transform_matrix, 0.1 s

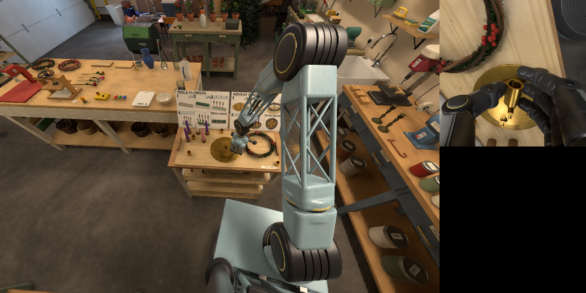R 597 226 104, 9 1 -100, -97 25 -8, 23, tips 0 -22 175, 30 15 176, 0 25 179, -30 20 178. Camera 9 220 965, 55 13 -83, 23 -97 0
matrix: -0.244 -0.966 0.089 0.597 -0.969 0.246 0.011 0.226 -0.032 -0.084 -0.996 0.104; gripper: 0.023; thumb: 0.000 -0.022 0.175; index: 0.030 0.015 0.176; middle: 0.000 0.025 0.179; ring: -0.030 0.020 0.178

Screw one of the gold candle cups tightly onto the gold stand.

matrix: -0.462 -0.887 0.024 0.591 -0.882 0.456 -0.123 0.256 0.098 -0.078 -0.992 0.109; gripper: 0.008; thumb: 0.000 -0.013 0.173; middle: 0.000 0.012 0.175; ring: -0.030 0.015 0.176
